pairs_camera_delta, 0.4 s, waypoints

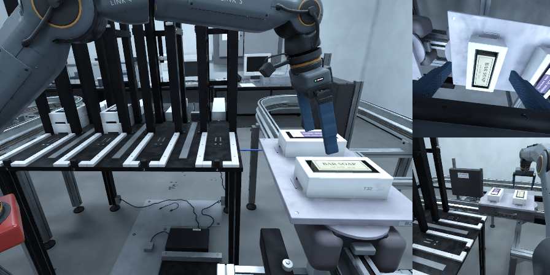R 274 -4 553, 33 88 34, 7 -38 92, 128. Camera 445, -3 -93 -38

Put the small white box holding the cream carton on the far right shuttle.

done
